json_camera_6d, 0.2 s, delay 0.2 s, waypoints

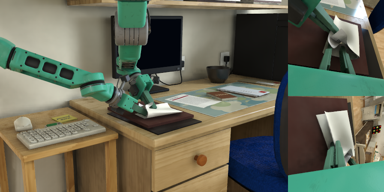R 41 57 1206, 46 76 -45, 36 -62 -69, 2. L 1 62 1175, 70 40 59, 57 19 -80, 22. Base. Camera 360, 0 -97 -23
{"right": {"position": [0.041, 0.057, 1.206], "rotation": [0.807, -0.159, 0.568, 0.363, -0.624, -0.692], "gripper": 0.002}, "left": {"position": [0.001, 0.062, 1.175], "rotation": [0.436, -0.895, 0.099, 0.570, 0.189, -0.800], "gripper": 0.022}, "base": [0.000, 0.000, 0.000]}

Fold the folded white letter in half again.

{"right": {"position": [0.040, 0.059, 1.206], "rotation": [0.811, -0.166, 0.561, 0.359, -0.616, -0.701], "gripper": 0.000}, "left": {"position": [-0.006, 0.060, 1.170], "rotation": [0.445, -0.889, 0.106, 0.570, 0.190, -0.799], "gripper": 0.022}, "base": [0.000, 0.000, 0.000]}
